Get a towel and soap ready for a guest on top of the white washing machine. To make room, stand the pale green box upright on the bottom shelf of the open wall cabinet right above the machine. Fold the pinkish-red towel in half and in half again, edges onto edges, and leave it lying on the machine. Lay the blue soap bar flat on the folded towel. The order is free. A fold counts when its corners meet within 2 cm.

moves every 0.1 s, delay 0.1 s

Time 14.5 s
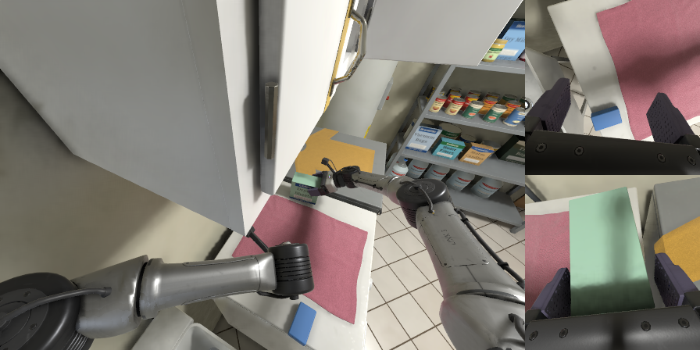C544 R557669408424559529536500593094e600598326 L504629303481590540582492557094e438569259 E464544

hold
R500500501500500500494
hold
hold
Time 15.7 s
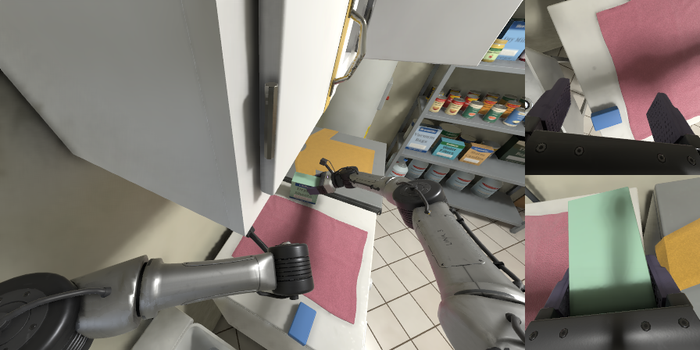C544 R556669408424559529536500593071e600598326 L504629303481590540582492557094e438569259 E464544

R500500500
hold
hold
R502488498500500500494
R504475496
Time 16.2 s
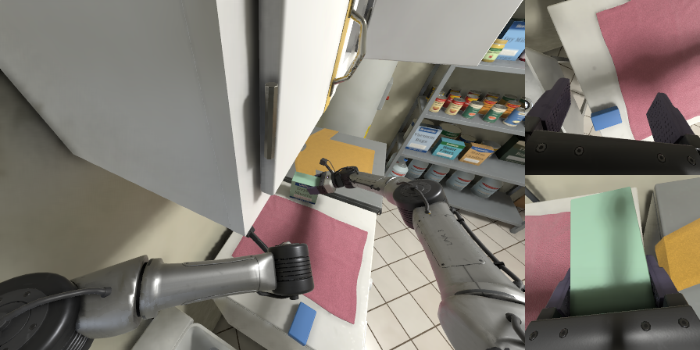C544 R557669408425559529536500593069e600598326 L504629303481590540582492557094e438569259 E464544

R508466495
R509462491
R512459486e533467486
R516458482500501500500
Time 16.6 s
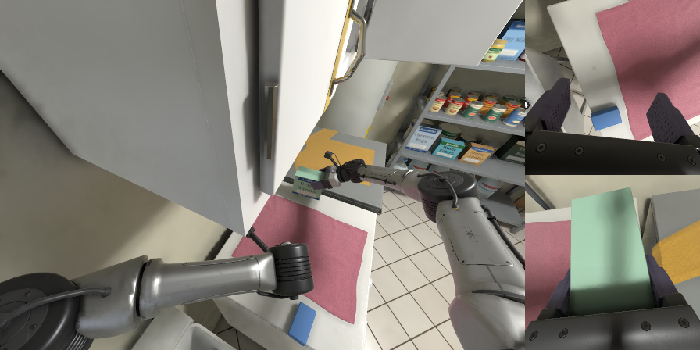C544 R559656406425559529536500593069e611587324 L504629303481590540582492557094e438569259 E464544

R519457478500502501500
R520457476500502501500
R519457476500502501500
R519457476
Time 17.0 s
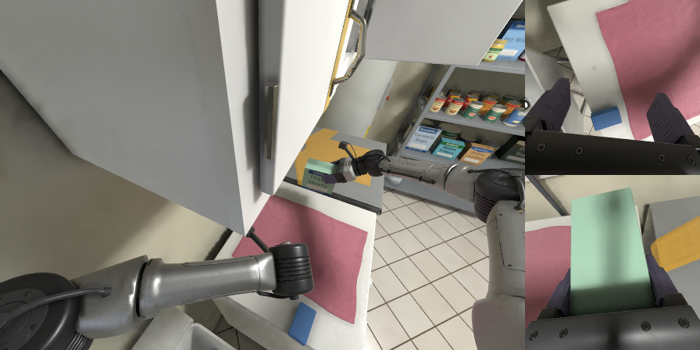C544 R567638397426559532539500592069e628576313 L504629303481590540582492557094e438569259 E464544

R519456477500501500500
R519456478500502500500
R517454480500502501500
R515454482
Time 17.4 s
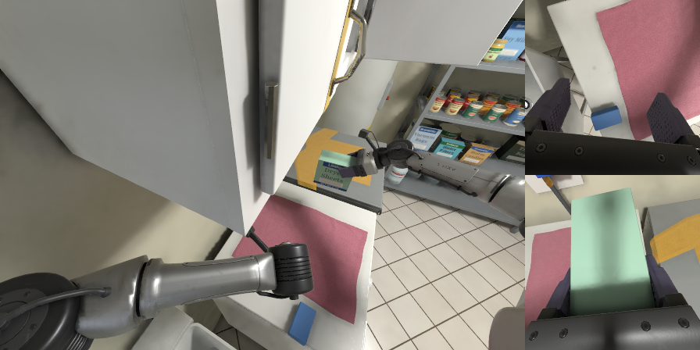C544 R574621388426559533541499591069e642578297 L504629303481590540582492557094e438569259 E464544

R513453485500501500500
R512452487e508506485
R510451489500501501500
R508450490500501501500
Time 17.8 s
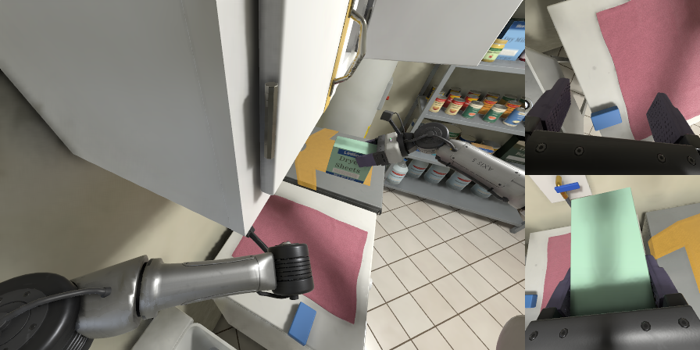C544 R581599379427559535543499590069e648580289 L504629303481590540582492557094e438569259 E464544

R507449492
R505449495
R503448497
R501447499
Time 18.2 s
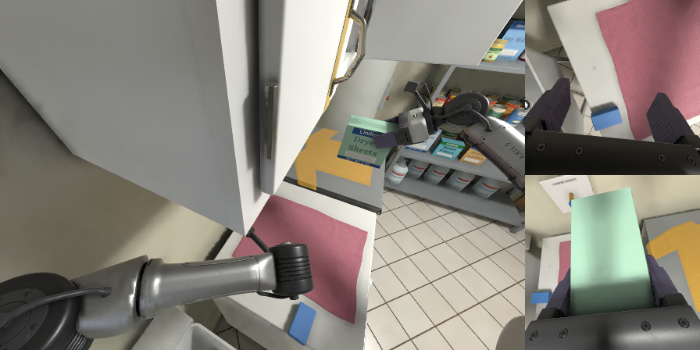C544 R584577376427559536544500590069e648579288 L504629303481590540582492557094e438569259 E464544

R501446500500501501500
R500446500
R499447500
R499447500
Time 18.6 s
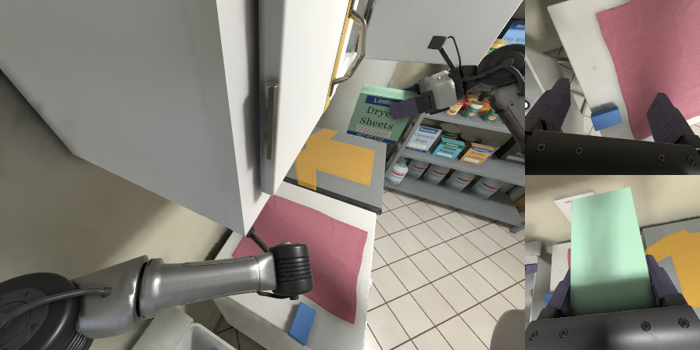C544 R585554375427558536545500589069e643574296 L504629303481590540582492557094e438569259 E464544

R500447501
R499447501
R498448501e476472521
R497450502e476469517
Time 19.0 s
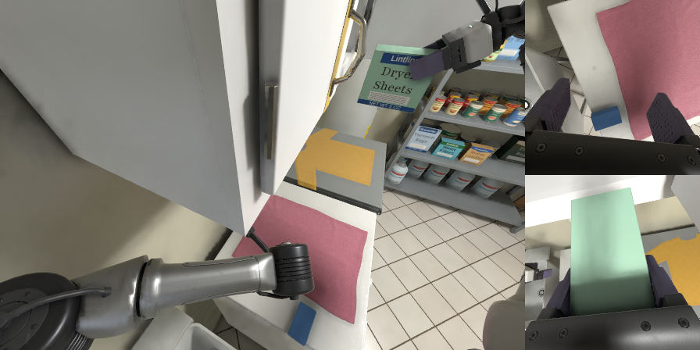C544 R585531375427558536545500589069e634565306 L504629303481590540582492557094e438569259 E464544

R492455504501500501500
R484464508
R476474512
R470481515
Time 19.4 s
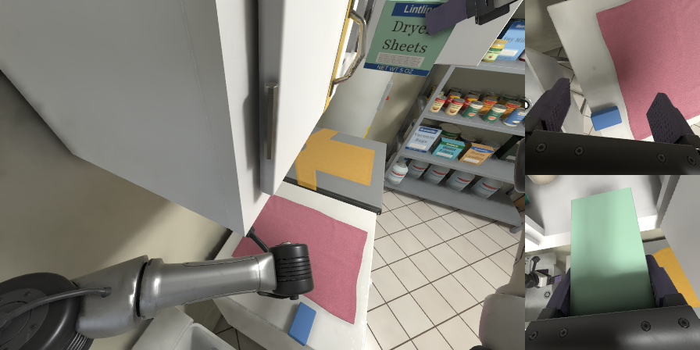C544 R581512377427558536544500590069e623552313 L504629303481590540582492557094e438569259 E464544

R463490519500500500500
R457497522
R454500523
R453501524
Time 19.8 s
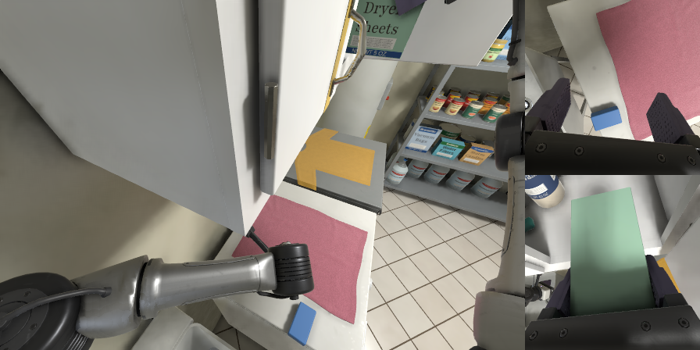C544 R566507385427558536544500590069e612544319 L504629303481590540582492557094e438569259 E464544

R453501524500500499500
R454502523
R461503519
R471505515
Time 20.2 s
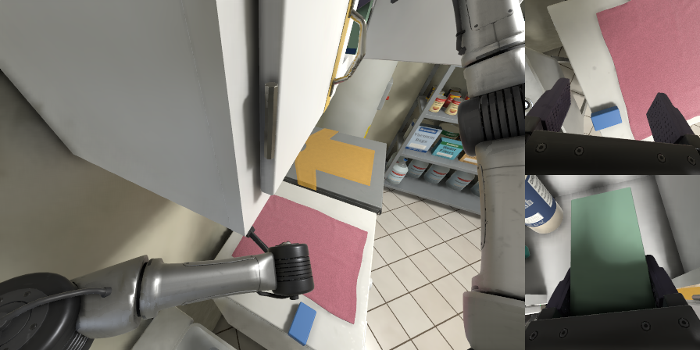C544 R545508395427559535544500590069e596539324 L504629303481590540582492557094e438569259 E464544

R483507509
R491509505
R497511502e508507500
R500511500
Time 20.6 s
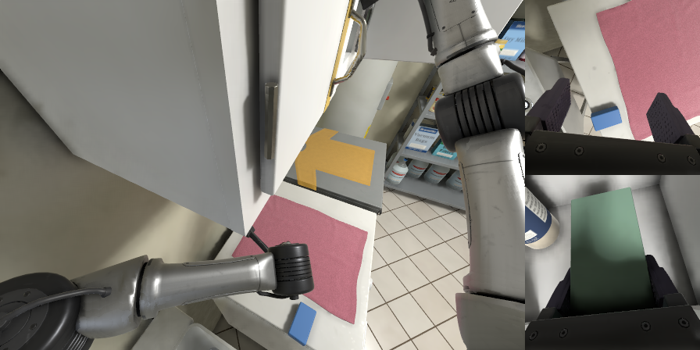C544 R536511399428559536544500590069e590539326 L504629303481590540582492557094e438569259 E464544

R501507499
R500503500
hold
hold
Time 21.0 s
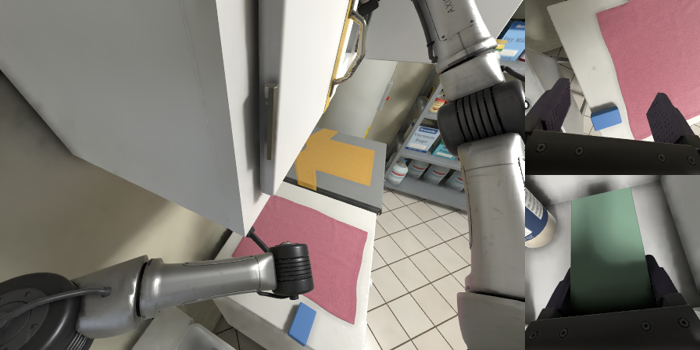C544 R536513399427558536544500590069e593541326 L504629303481590540582492557094e438569259 E464544

R500503500500500500521
hold
hold
hold
hold
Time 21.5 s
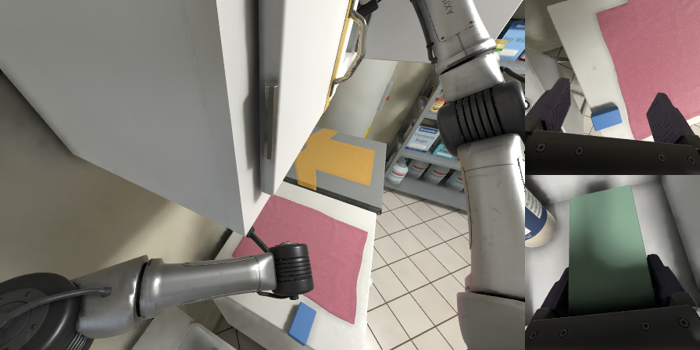C544 R536514399427558536544500590082e593541326 L504629303481590540582492557094e438569259 E464544

hold
R504497498
R510493495
R518488490
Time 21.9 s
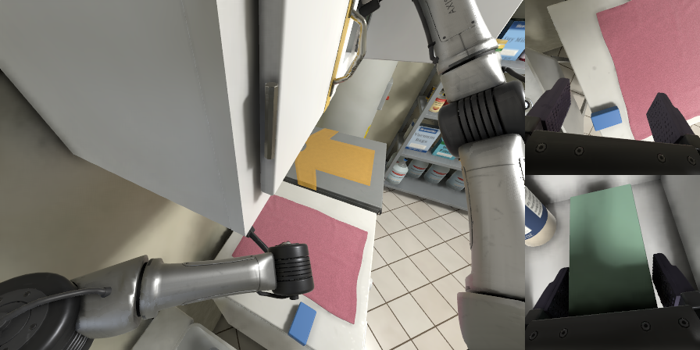C544 R537513399427558536544500590090e593541326 L504629303481590540582492557094e438569259 E464544

R525484486
R528482484
R527483484500500501500
R523485486
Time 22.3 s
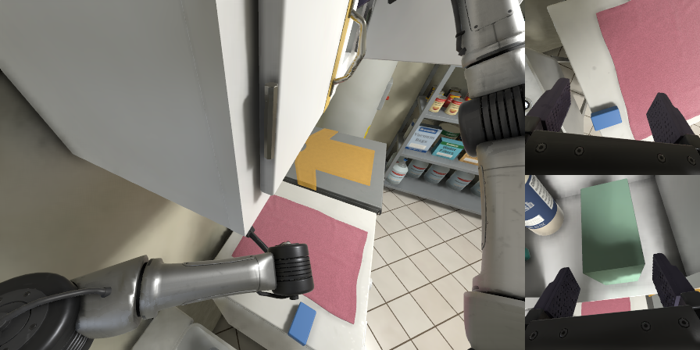C544 R548506393427558536544500590090e598539323 L504629303481590540582492557094e438569259 E464544

R517489490
R510493495
R505497498
hold
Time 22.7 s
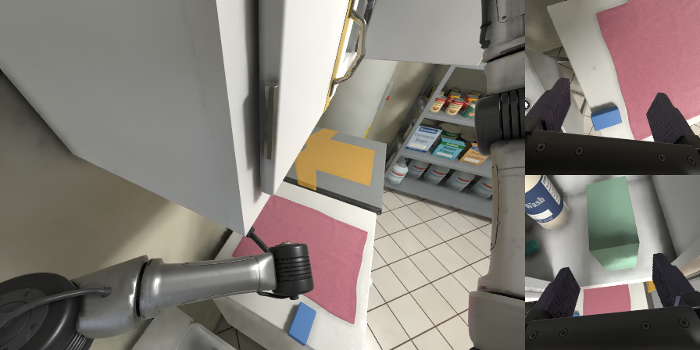C544 R554502389427557536544500590090e602538321 L504629303481590540582492557094e438569259 E464544

hold
hold
B496498501
B485492503
B471485505
